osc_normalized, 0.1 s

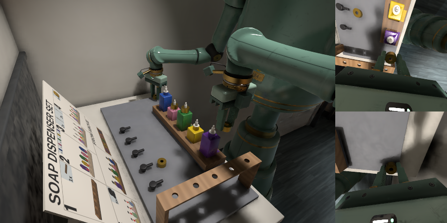R 305 -417 27, 0 0 -100, 34 -94 0, 29. L 324 75 181, 0 1 -100, -100 0 0, 29. Base. Camera 687 368 493, -42 -73 -54, -88 48 4

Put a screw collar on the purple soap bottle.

[0.000, 0.000, 0.000, 0.000, 0.000, 0.000, 1.00, 0.016, -0.050, -0.011, 0.000, 0.000, 0.000, 1.00, 0.000, 0.000, 0.000]
